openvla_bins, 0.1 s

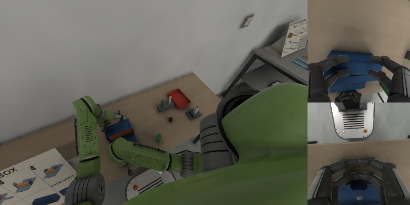R -140 328 684, -1 55 83, -91 35 -24, 0, tips 18 -6 130, 18 4 130, -18 5 130, -18 -5 130. L -231 124 721, 22 43 88, 80 -59 8, 43, tips 18 30 131, 18 -29 130, -18 -30 130, -18 30 130. Base. Camera 748, 0 -56 -83

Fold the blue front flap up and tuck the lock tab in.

128 128 128 128 128 128 1 128 128 128 128 128 128 128 128 128 128 128 128 128 128 128 128 128 128 88 128 128 128 128 128 128 128 128 128 128 128 128 128 128 128
